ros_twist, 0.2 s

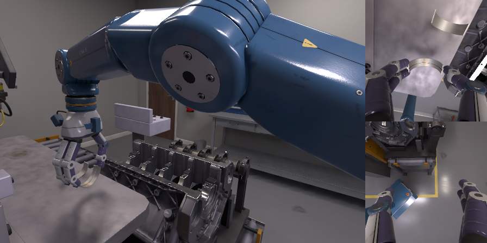R 538 -232 568, 32 30 -90, 73 -68 3, 126, tips 0 -75 146, 12 74 147, -12 74 147. L 502 676 506, 1 0 -100, 86 -50 1, 67, tips 0 43 146, 12 -42 146, -12 -41 147. Camera 62 549 730, 95 -22 -23, -21 -98 5

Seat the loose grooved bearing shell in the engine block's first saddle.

right_twist: {linear: {x: 0.000, y: 0.000, z: 0.000}, angular: {x: 0.00, y: 0.00, z: 0.00}}
right_gripper: {position: 0.126}
right_thumb: {thumb_x: 0.000, thumb_y: 0.000, thumb_z: 0.000}
right_index: {index_x: 0.000, index_y: 0.000, index_z: 0.000}
right_middle: {middle_x: 0.000, middle_y: 0.000, middle_z: 0.000}
left_twist: {linear: {x: 0.089, y: -0.158, z: 0.059}, angular: {x: -0.01, y: 0.03, z: -0.13}}
left_gripper: {position: 0.052}
left_thumb: {thumb_x: 0.000, thumb_y: 0.000, thumb_z: 0.000}
left_index: {index_x: 0.000, index_y: 0.000, index_z: 0.000}
left_middle: {middle_x: 0.000, middle_y: 0.000, middle_z: 0.000}
